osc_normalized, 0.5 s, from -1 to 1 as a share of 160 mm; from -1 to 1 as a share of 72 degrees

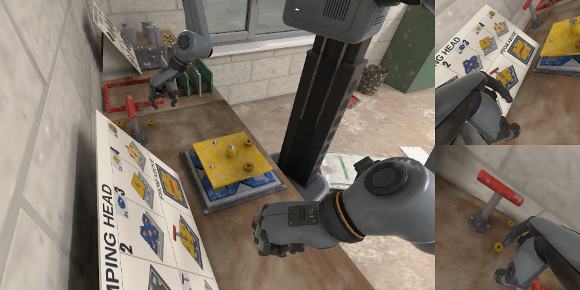R 555 -262 869, 0 1 -100, 84 -55 0, 26, tips 17 17 123, 26 76 125, 6 44 75, -13 41 67. L 686 326 915, 0 0 -100, -57 82 0, 24, tips 17 -19 124, 26 -74 125, 6 -44 75, -13 -41 66. Camera 906 402 1324, -51 -55 -66, -75 66 2

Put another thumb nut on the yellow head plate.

[0.260, -0.177, -0.176, 0.001, 0.002, -0.083, 0.46, 0.000, 0.000, 0.000, 0.000, 0.000, 0.000, 0.000, 0.000, 0.000, 0.000, 0.000, 0.000, 0.000, 0.000, 0.000, 0.000, 0.000, 0.000, 0.50, 0.000, 0.000, 0.000, 0.000, 0.000, 0.000, 0.000, 0.000, 0.000, 0.000, 0.000, 0.000]
